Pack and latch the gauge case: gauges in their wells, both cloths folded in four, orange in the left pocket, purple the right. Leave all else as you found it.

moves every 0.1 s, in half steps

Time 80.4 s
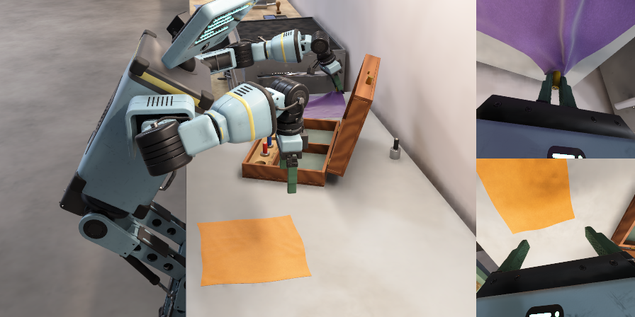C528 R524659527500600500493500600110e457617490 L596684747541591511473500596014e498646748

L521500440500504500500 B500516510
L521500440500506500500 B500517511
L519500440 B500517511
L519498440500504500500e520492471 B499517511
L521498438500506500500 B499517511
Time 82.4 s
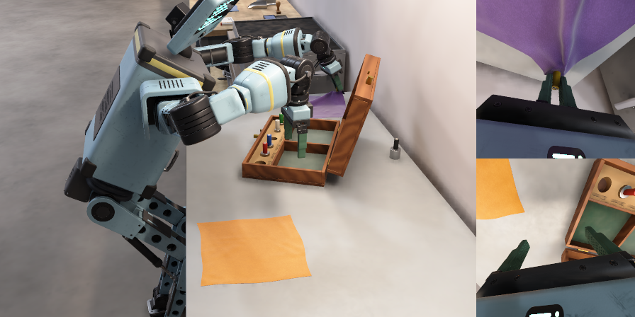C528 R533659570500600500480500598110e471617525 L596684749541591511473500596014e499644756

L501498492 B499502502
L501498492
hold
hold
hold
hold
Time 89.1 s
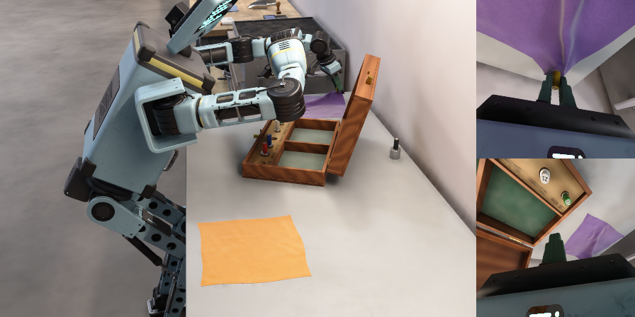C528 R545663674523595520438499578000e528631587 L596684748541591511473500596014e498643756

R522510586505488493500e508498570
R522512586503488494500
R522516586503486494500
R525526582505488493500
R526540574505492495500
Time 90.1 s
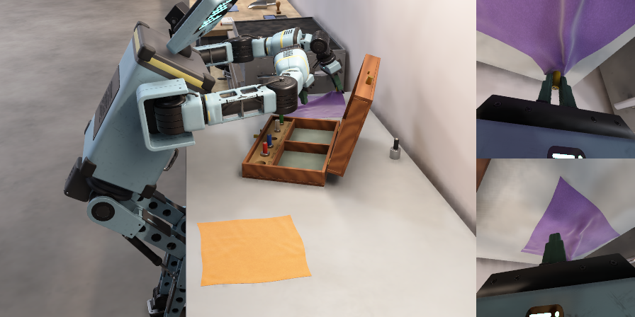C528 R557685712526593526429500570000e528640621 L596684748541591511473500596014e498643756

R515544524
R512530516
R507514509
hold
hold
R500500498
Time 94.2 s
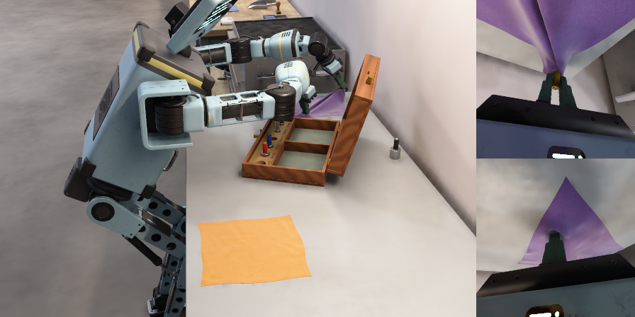C528 R559695715527592527429500570000e527648625 L600683753552584514473500596014e497645759

hold
L502500500
hold
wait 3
L504502501
hold
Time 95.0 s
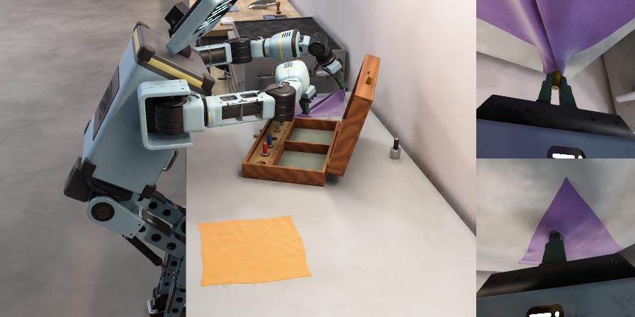C528 R559695715527592527429500570000e527648625 L601683753552584515473500596014e497645759

hold
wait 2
L502500502500500498500
L501500504500498498500
L503500506500496498500
L505500509502496498500
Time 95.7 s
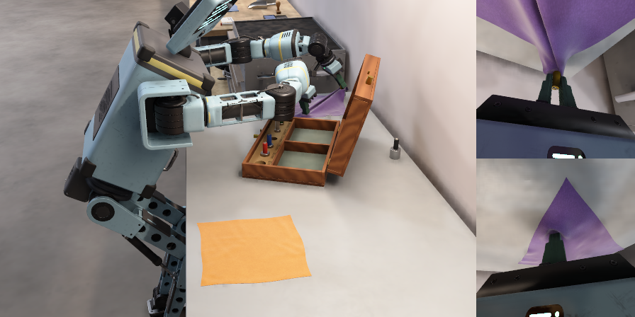C528 R559695715527592527429500570000e527648625 L601683754553583515472500596014e497645759

L507500509503494496500
L507500509501494496500
L507500509501494496500
L507500509503494496500
L507500509503494496500
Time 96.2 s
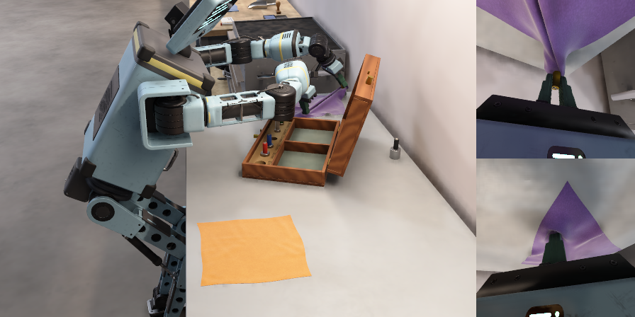C528 R559695715527592527429500570000e527648625 L602683756554582519467500594014e497645759

L507500509503494496500
L507500511501494496500
L507500511501494496500
R498518498 L507500511503494496500
L507498509503494496500
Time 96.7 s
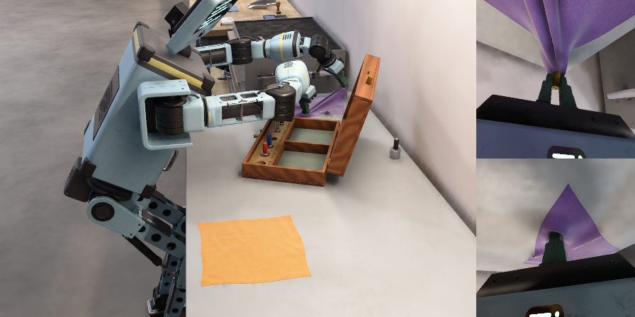C528 R559695715527592527429500570000e527648625 L603683758556580523461500592014e498645758

L509498511503494496500
L508500513503494496500
L508500513503494496500
L508500513503494496500
L508500513503494496500
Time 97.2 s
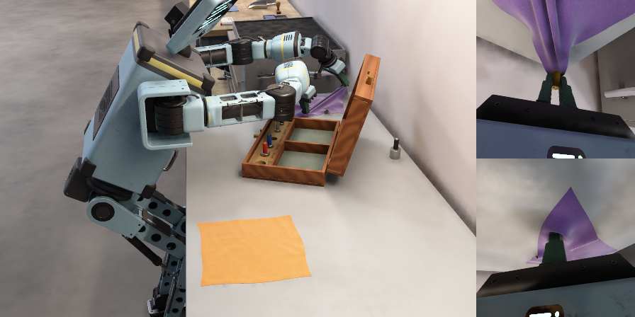C528 R559695715527592527429500570000e527648625 L605683760556578527457500590014e498645756

L509498511503494496500
R498518498 L507498511503496496500
L507498511503496496500
hold
hold
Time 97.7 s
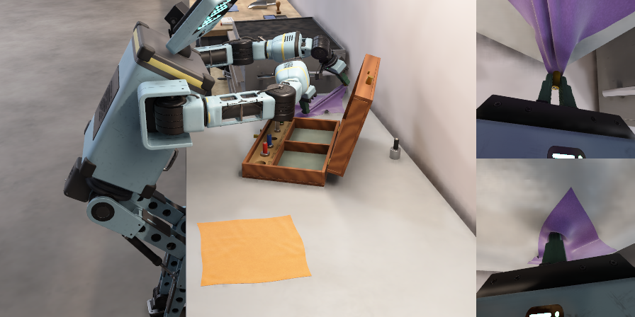C528 R560695715527592527429500570000e527648625 L605683761557577529454500589014e499645755

hold
hold
hold
L505500509
hold
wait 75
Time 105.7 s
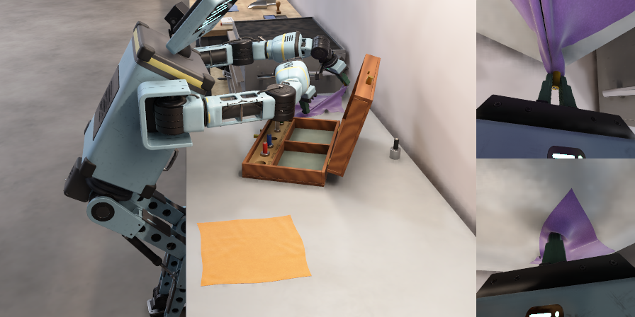C528 R560695715527592528429500570000e527648625 L605683761557577529454500589014e499645755

L500500502500502502500
L495502495499504504500
L490502488499506508500
L486502482497510510500
L485502478496512512500
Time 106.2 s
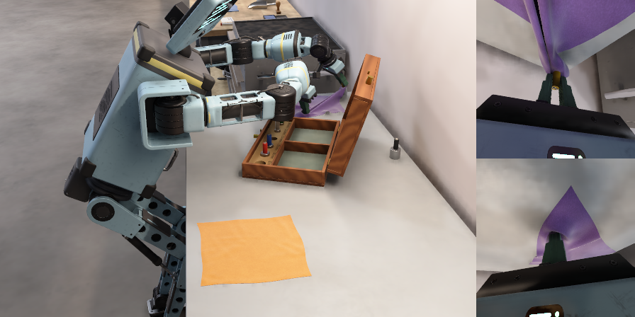C528 R560695715527592527429500570000e527648625 L603683757553581524460500592014e498645757

L481504475496512514500
L480504471494512515500
L480504471494512515500
L482504473494512513500
L483504477496512512500
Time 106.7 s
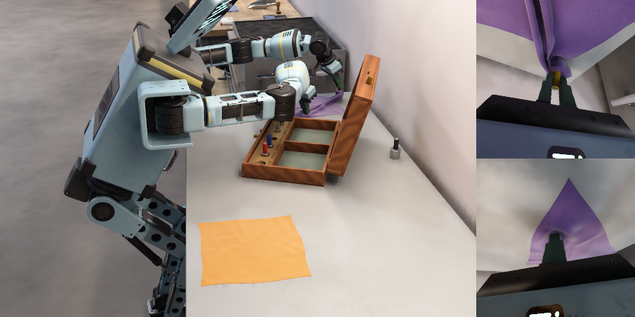C528 R560695715527592527429500570000e527648625 L598684751546588515469500595014e498645757

L486504484497508510500
L491502489497504508500
L497502494
L500500498500502502500
hold
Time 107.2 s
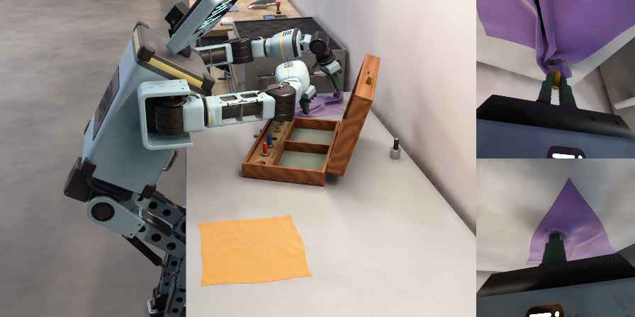C528 R560695715527592527429500570000e527648625 L596684748542590512473500596014e498644757

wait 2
L500502500
L500506500
L500510500
L502510500
L502508502
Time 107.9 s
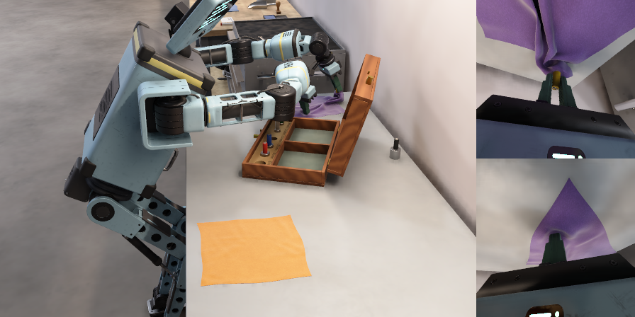C528 R560695715527592527429500570000e527648625 L596685748542590512473500596014e498645757

L502506500
L502500500
hold
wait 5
R498500498
R496496497
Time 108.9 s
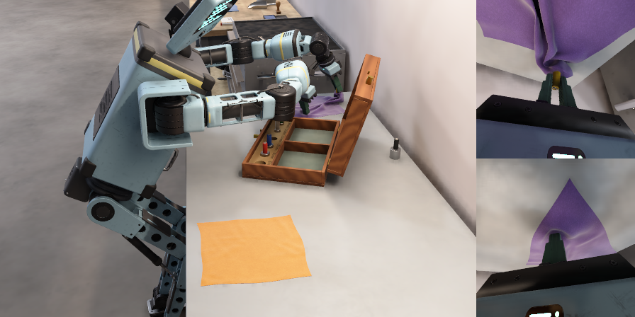C528 R559695714527593527429500570000e527648625 L596685748542590512473500596014e498645757

R496484497
R495468493
R493460489
R490462486
R488462484
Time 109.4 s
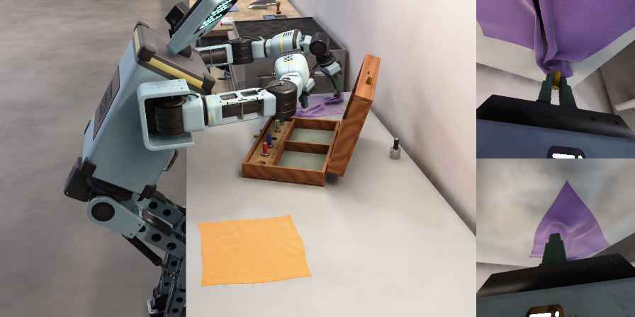C528 R557687712526593526429500570000e528644622 L596685748542590512473500596014e498645757

R487464480
R487468480
R490472482
R491480489
R495488491
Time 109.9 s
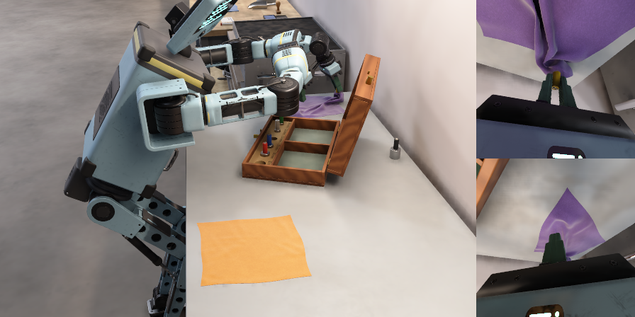C528 R554679708526593526429500570000e529640618 L596685748542590512473500596014e498645757

R497494495
hold
hold
hold
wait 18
L500502500500500500526
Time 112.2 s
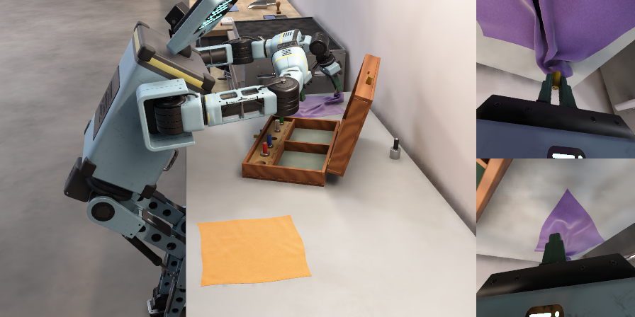C528 R554679707526593526429500570000e529640617 L596685748542590512473500596014e498645757

hold
hold
hold
hold
hold
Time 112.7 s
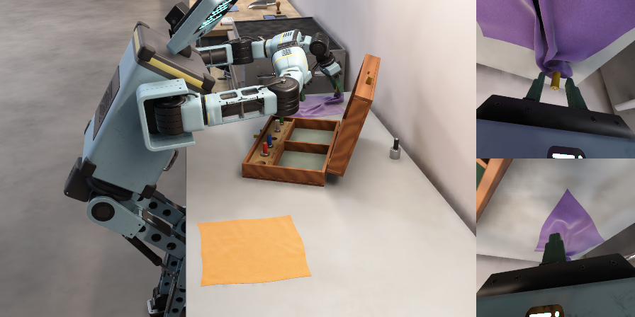C528 R554679707526593526429500570000e529640617 L596686748542590512473500596040e498645757

hold
hold
L498498500
hold
hold
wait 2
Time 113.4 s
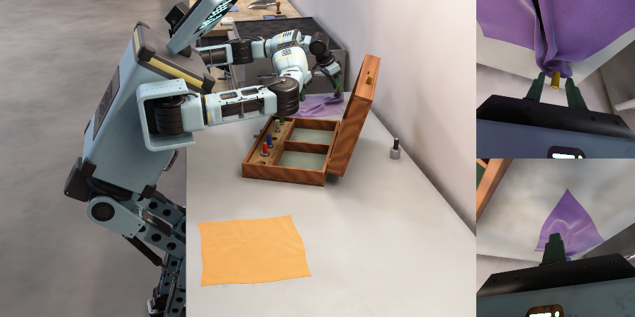C528 R554679707526593526429500570000e529640617 L596685748542590512473500596040e498645757

hold
L496490499
L490478499
L486468496
L482464496
L479466491499500504500
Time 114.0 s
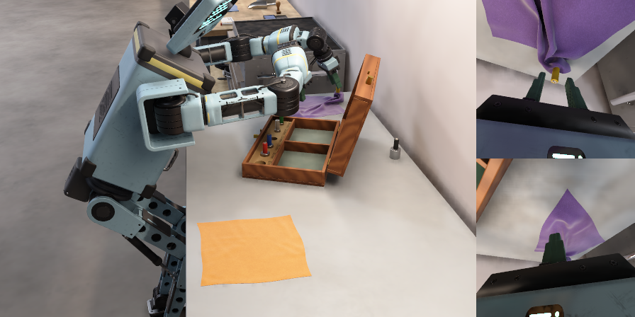C528 R554679707526593526429500570000e529640617 L593679747542590512473500596040e497643760

L477472489499500510500
L481480489497502510500
L487486492497502506500
L492494497
hold
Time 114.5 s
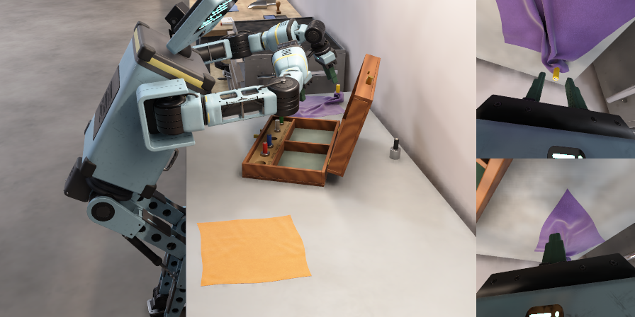C528 R554679707526593526429500570000e529640617 L589674745537593510474500597040e496640760

hold
L500500500
hold
L497500504 B500500499
L495500509500498500500 B500500497
L492500517500496500500 B500500494
